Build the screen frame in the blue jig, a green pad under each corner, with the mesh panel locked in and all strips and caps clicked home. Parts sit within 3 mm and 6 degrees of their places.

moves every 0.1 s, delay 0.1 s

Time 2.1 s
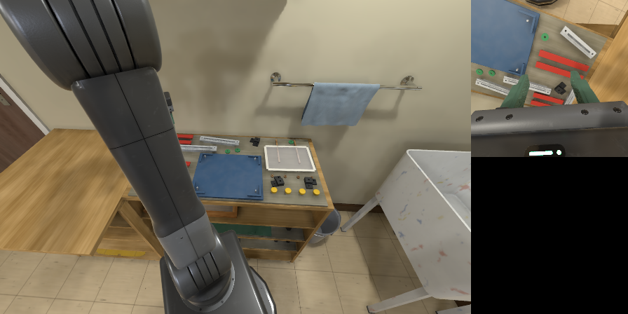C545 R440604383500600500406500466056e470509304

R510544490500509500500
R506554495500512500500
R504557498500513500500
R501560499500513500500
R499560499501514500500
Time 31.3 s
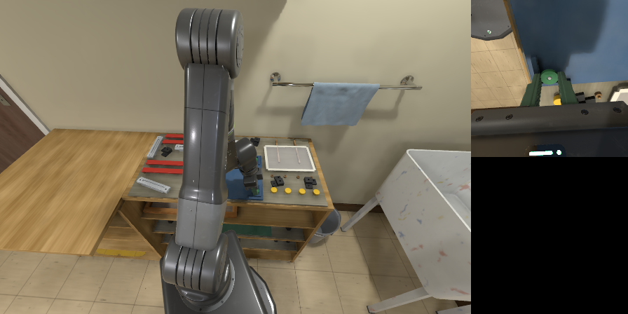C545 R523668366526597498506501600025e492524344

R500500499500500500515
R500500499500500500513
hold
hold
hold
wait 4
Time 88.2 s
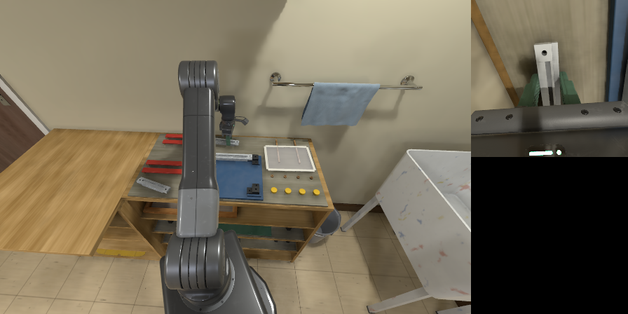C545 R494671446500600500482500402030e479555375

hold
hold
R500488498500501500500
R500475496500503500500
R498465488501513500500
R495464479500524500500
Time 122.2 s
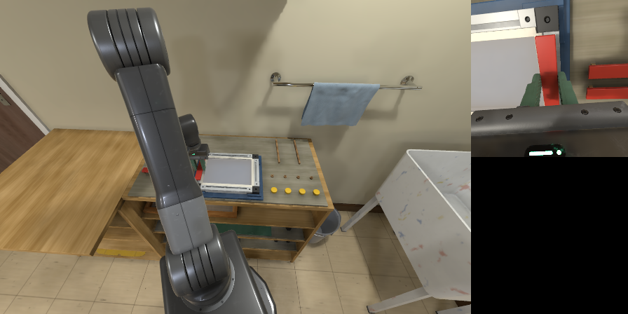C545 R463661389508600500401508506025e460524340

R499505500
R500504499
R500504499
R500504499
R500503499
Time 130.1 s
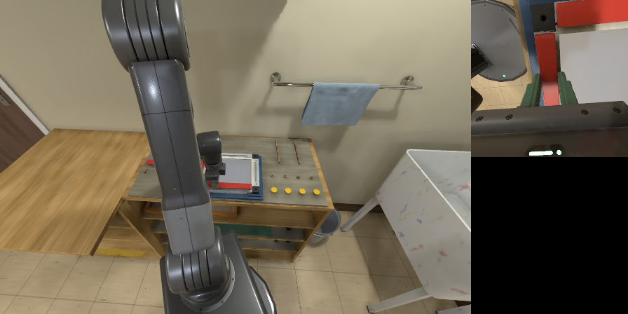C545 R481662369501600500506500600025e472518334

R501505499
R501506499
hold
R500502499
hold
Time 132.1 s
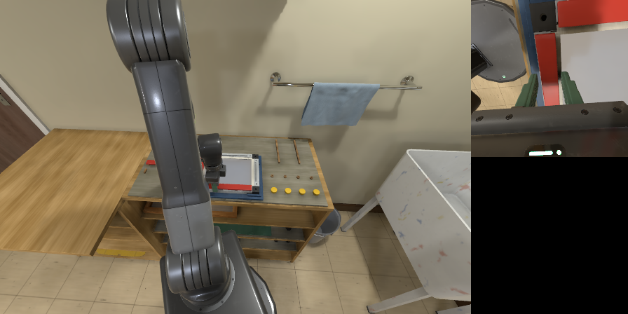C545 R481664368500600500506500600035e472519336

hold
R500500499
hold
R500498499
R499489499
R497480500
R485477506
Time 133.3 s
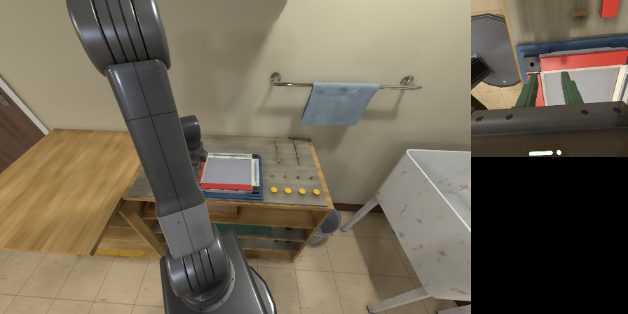C545 R460653379501600500506500600035e465517328

R444501532
R444500532
R444500533
R445502533
R448504531
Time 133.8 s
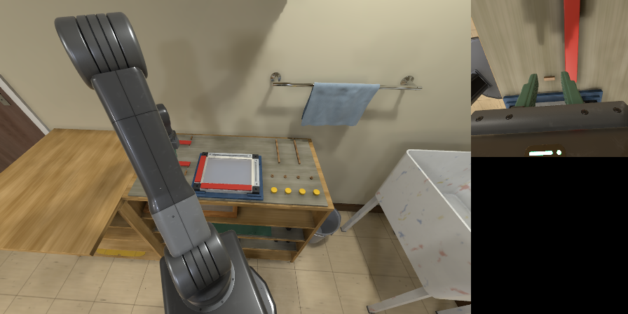C545 R430654397501600500506500600035e450525337

R453507527
R463512521
R474516514
R486516506
R496513501
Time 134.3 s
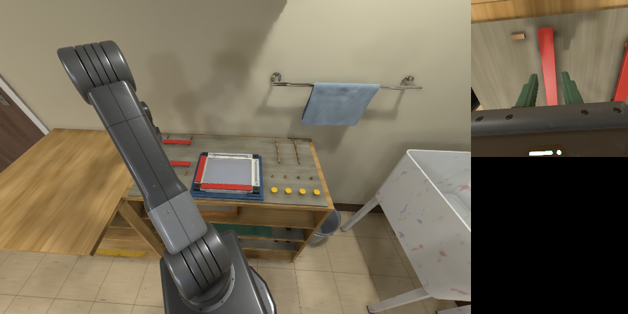C545 R409660409501600500506500600035e437537346

R501507499
R501502500
hold
hold
R501499499
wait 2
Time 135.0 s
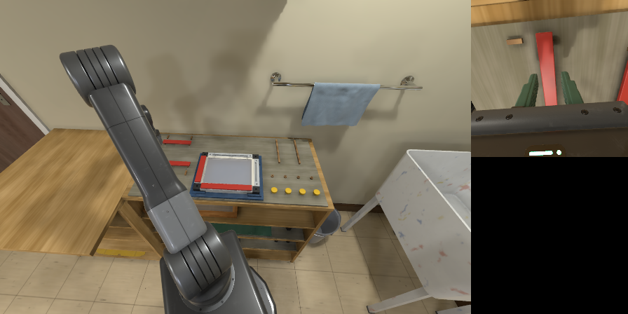C545 R409663409500600500506500600035e435540348

hold
hold
R501499500
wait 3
R502507498
R502514497
R502516497
R501513498
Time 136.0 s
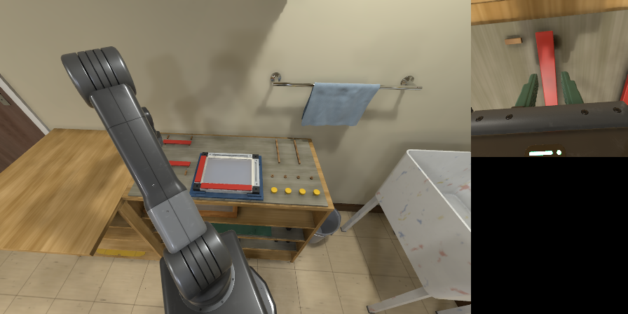C545 R409666409500600500506500600035e434541349

R500509498
R500507498500500500465
hold
hold
hold
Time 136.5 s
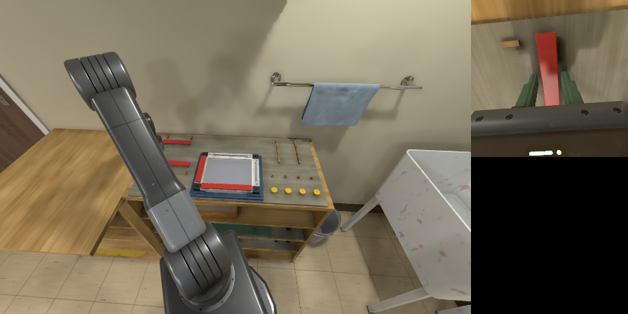C545 R409671408500600500506500600035e433544351

hold
hold
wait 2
R502488500
R503475500
R508464500
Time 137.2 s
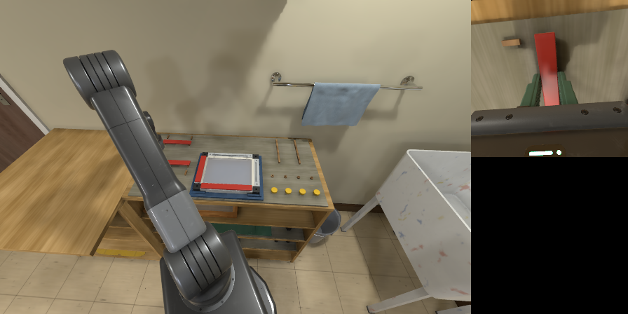C545 R409668408500600500506500600025e434543350

R516461500
R531466501
R545475502
R557484502
R564490503
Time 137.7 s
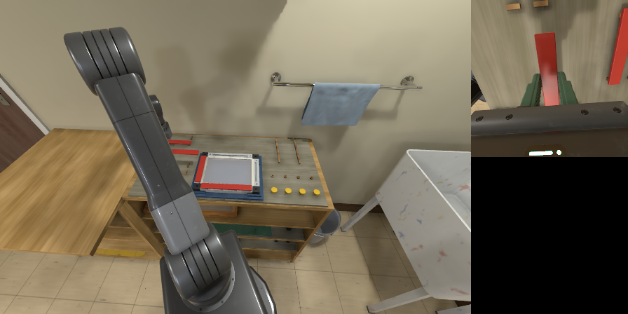C545 R425651409500600500506500600025e445531344

R567496505
R566499507
R563500507
R561499506
R558501506
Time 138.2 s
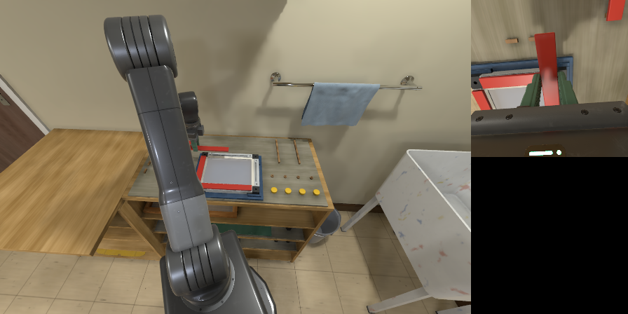C545 R460650412500600500506500600025e462527346

R553503507
R543510506
R532516503
R518517501
R506515499
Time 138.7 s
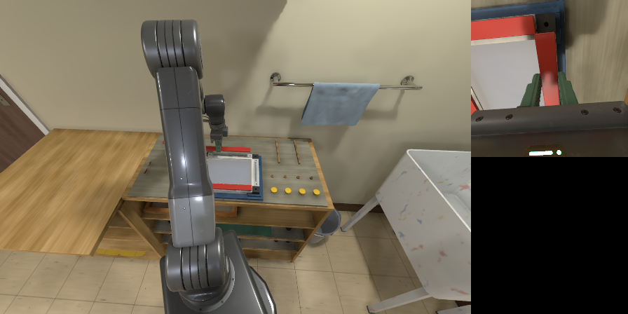C545 R483655415500600500506500600025e474529351

R500508499
hold
R500499499
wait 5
R499499498
hold
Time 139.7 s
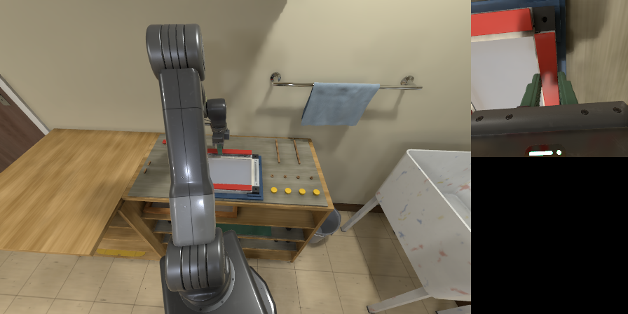C545 R484659415500600500506500600025e474531354

R499499499
hold
hold
R501506498
R502512498
R502510499
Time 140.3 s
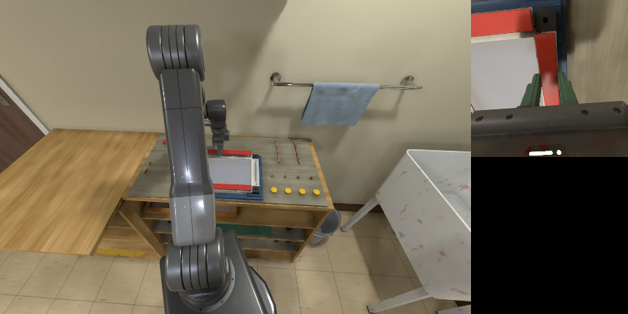C545 R484661415500600500506500600025e474532354

R500505499
R500504499
R500504499
R500504499
R500503498
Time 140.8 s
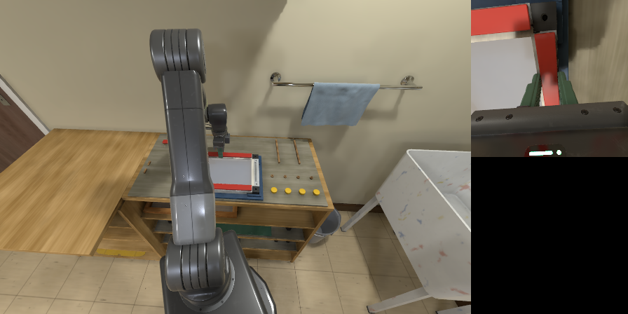C545 R484664415500600500506500600025e474534357

R500503498500500500500
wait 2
R500501499
R499499499500500500514
R499499499500500500510
hold
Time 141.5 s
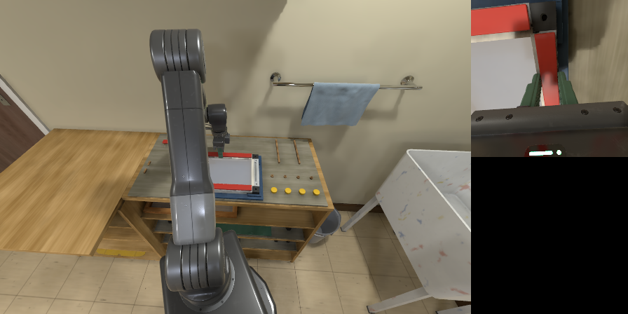C545 R484664415501600500506500600025e474534357

R500499499
hold
hold
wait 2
R499488499
R496477501
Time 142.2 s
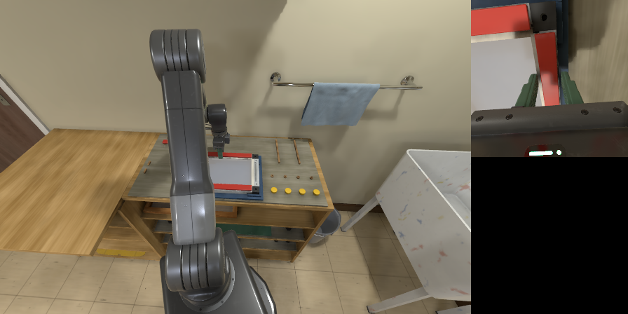C545 R484664415501600500506500600035e474534357

R483475506
R468481513
R455487521
R448492525
R443496527
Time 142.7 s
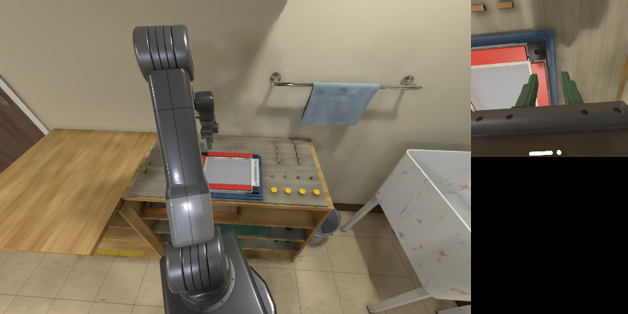C545 R469654423501600500506500600035e468532354

R440498528
R439500528
R440502528
R442504527
R446507526
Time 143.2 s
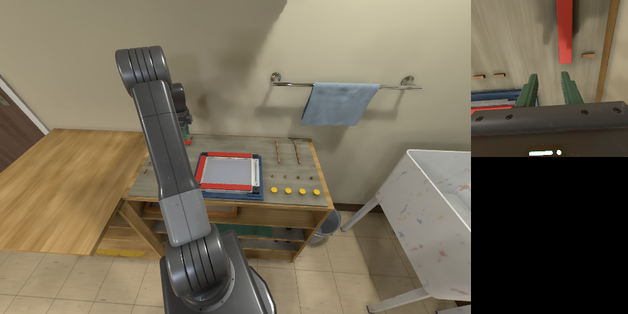C545 R436654438501600500506500600035e452543361

R456512521
R469517515
R483517507
R494514501
R499507499
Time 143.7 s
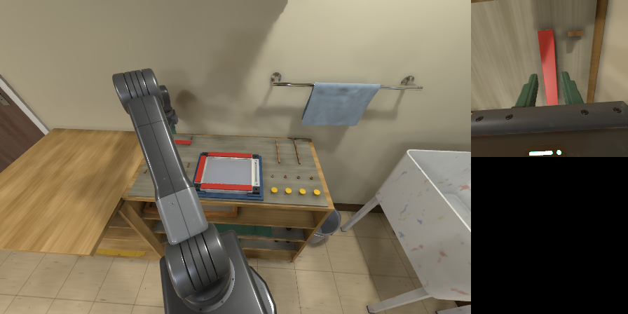C545 R419662446501600500506500600035e441558368

hold
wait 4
R501499500
hold
hold
hold
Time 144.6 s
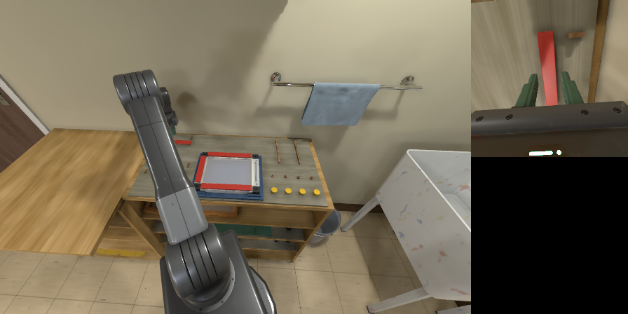C545 R418663447501600500506500600035e440559368

R500507499
R500515499
R500517499
R500513499
R500509498
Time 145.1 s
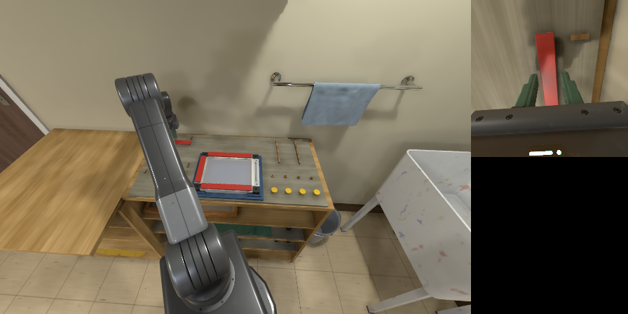C545 R418669446501600500506500600035e439562370

R501506498500500500465
R501503499
hold
hold
R500499499
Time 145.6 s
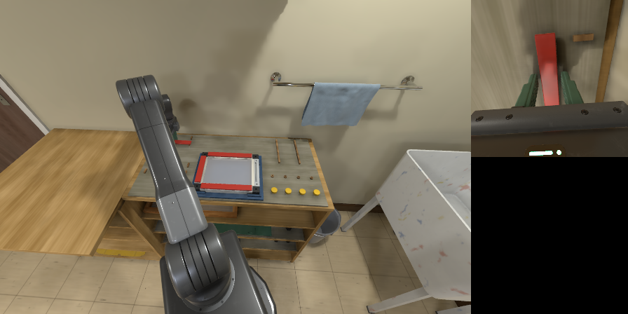C545 R418671446501600500506500600032e439563370

hold
hold
hold
R500489500
R501477500500499500500
R506465498500496500500
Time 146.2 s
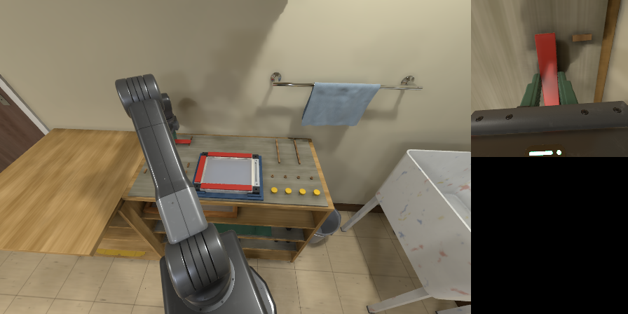C545 R418668446501600500506500600025e439562370

R512459493500493500500
R525462484500490500500
R538471476500486500500
R548483472500483500500
R552492471499480500500
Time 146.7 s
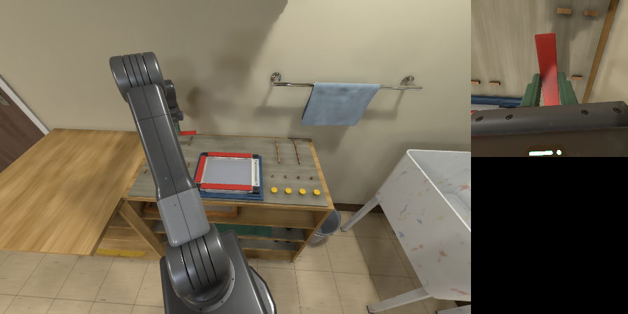C545 R431651439500600501487499599025e447546362

R553498471499478499500
R553499472500476499500
R552498470500475499500
R552497469500474500500
R553498469500473500500
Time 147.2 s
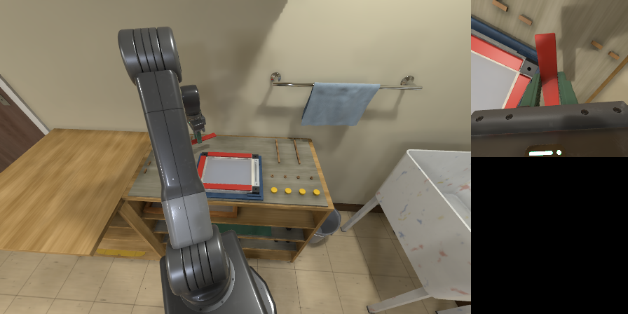C545 R460650423501600501446500584025e462533353

R555499469499473499500
R554499468499474499500
R553499467500474499500
R552499466500475499500
R552500466500476500500
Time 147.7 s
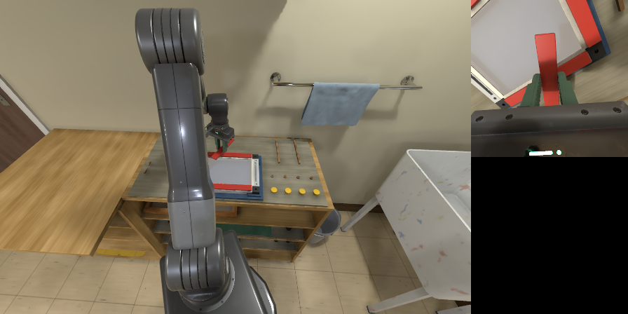C545 R489649406500600501412500548025e476524344

R552500468500478500500
R552500471500481499500
R550504473500484499500
R545510475500487499500
R533516480499491499500
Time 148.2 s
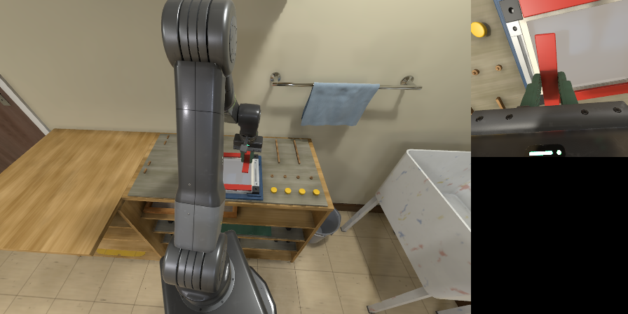C545 R517651391499600501401499514025e490521338

R521519487499494499500
R510517493
R503512497
R500506499
hold
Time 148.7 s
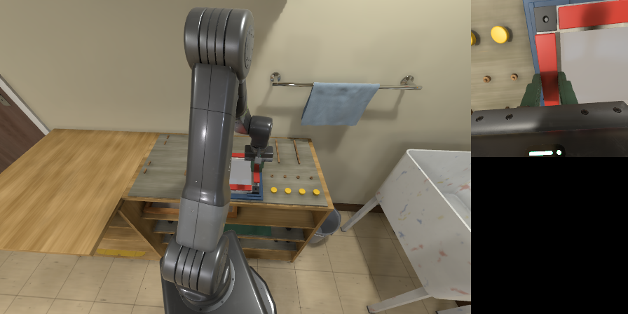C545 R525659386500600500400500506025e496524342

hold
R499499500501500500500
hold
R499499499
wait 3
R498499499
hold
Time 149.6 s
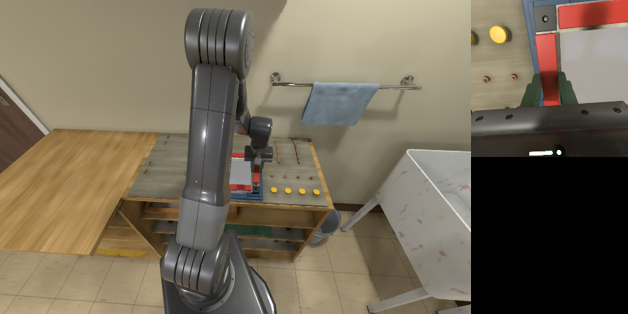C545 R525660386500600501400500506025e496524343

hold
hold
R499504500
R499508500
R499508500
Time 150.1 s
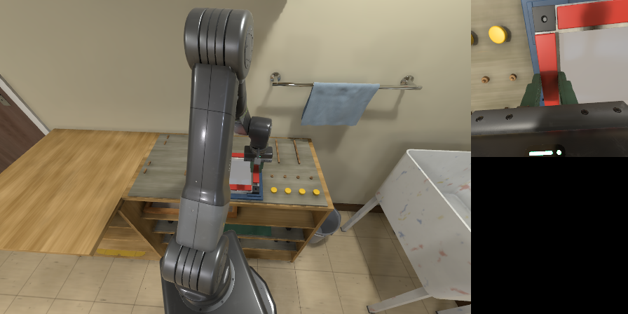C545 R525660386500600501400500506025e496524343

R499505499
R499504499
R499503499
R500503499
R500503498
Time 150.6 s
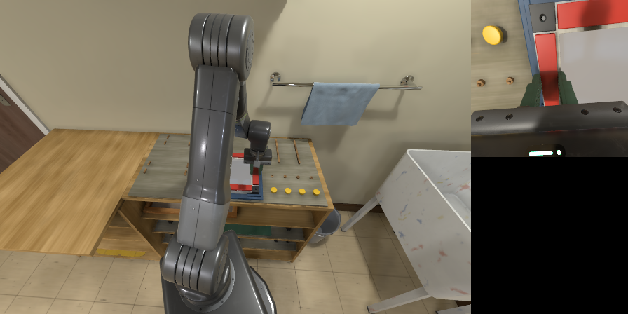C545 R525664386500600501400500506025e497526346

hold
hold
hold
R500501499
R500500499500500500515
R500500499500500500510
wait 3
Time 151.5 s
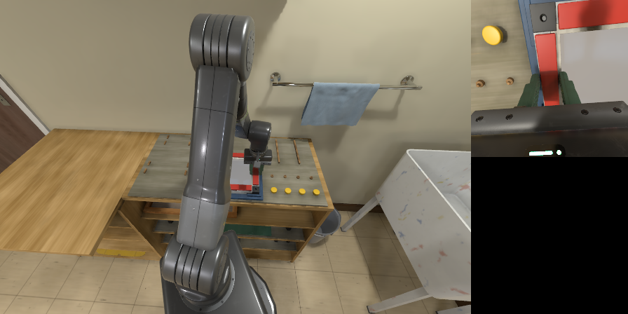C545 R525664386500600501400500506035e497527346

hold
R500489499500500500504
R503479498
R513477495
R526481491
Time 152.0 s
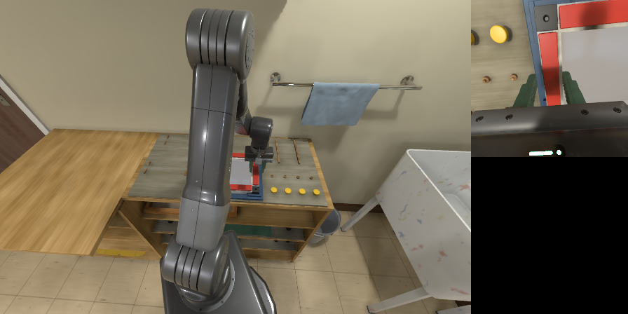C545 R526659386500600501400500506039e497524343

R540487487
R550493483
R556498482
R559501481
R561501480
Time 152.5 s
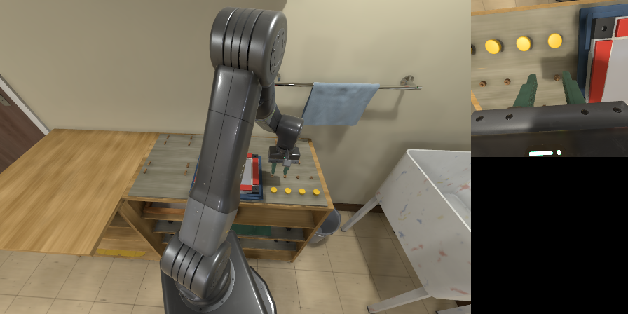C545 R551654378499600501400499506039e508523337

R560500479
R557501480
R552503482
R542508487
R531513492
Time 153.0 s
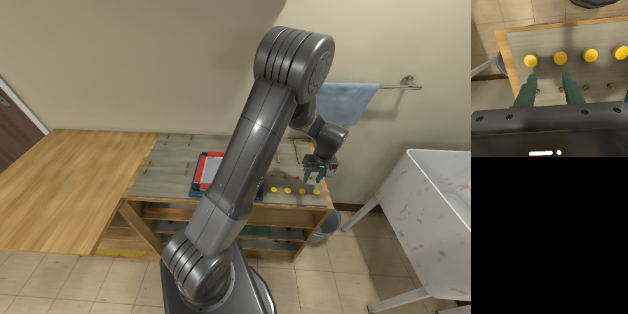C545 R582656368499600501400499506039e525529335

R517515496
R506514498
R500508499
hold
hold
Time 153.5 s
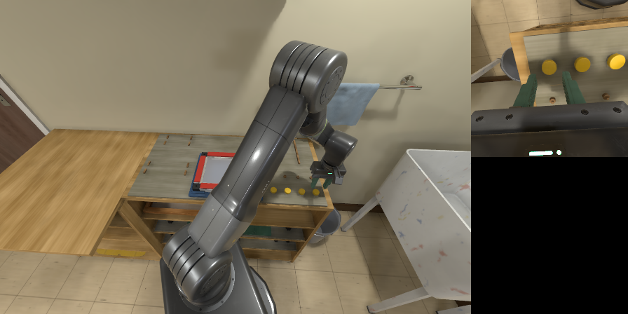C545 R588662367500600501400500506039e533535336

hold
R500507501
R500515502
R500517501
R499514499
R499510499
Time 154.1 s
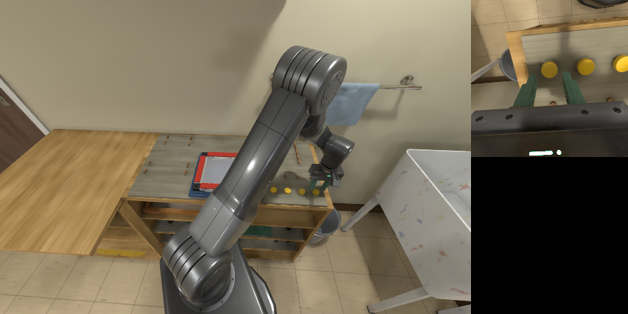C545 R589667367500600501400500506039e535538339

R499506499500500500461
R500502500
hold
R499500499
R499500499
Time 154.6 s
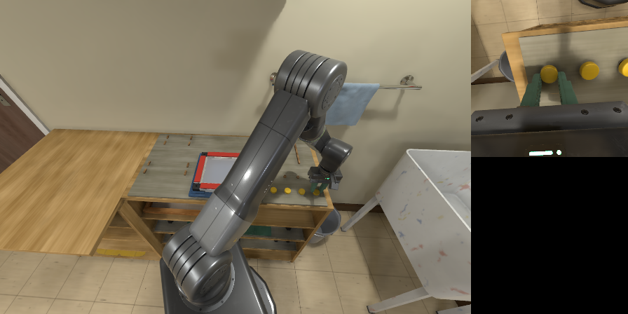C545 R589670367500600501400500506025e537540340

hold
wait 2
R499488500
R498476500
R492465504500503500500
R485461510500507500500
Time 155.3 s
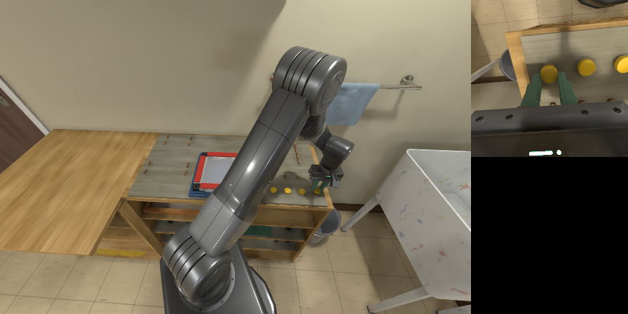C545 R588665367500600501400500506024e534537338

R473465520500511500500
R462475529500514500500
R455486534500516500500
R452494536500519500500
R451498538500521501500
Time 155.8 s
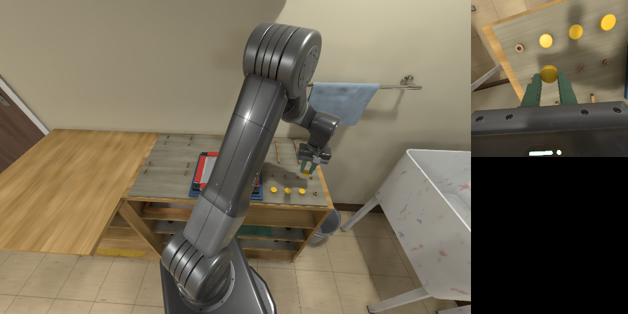C545 R573650379501600501404501528024e520528337

R450499539500521501500
R449499538500521500500
R447499536501520500500
R449501535501517501500
R454505534501514501500
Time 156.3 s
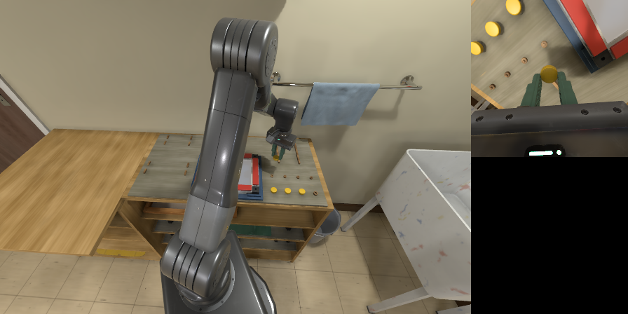C545 R545650400501600500422501562024e505528345

R463511529500510500500
R472515521500507500500
R484515512
R493513504501501501500
R498507499
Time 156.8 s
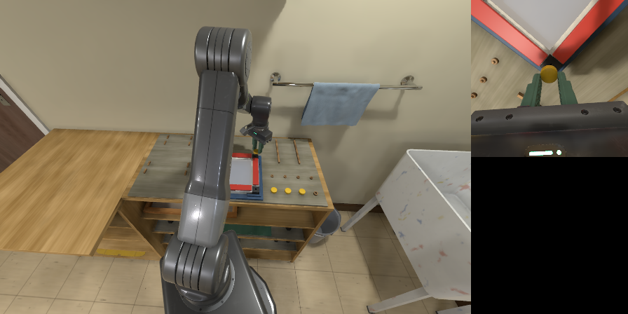C545 R527656413501600499433501575024e497533355

hold
hold
hold
R500500499496500504500
R500502499493500508500
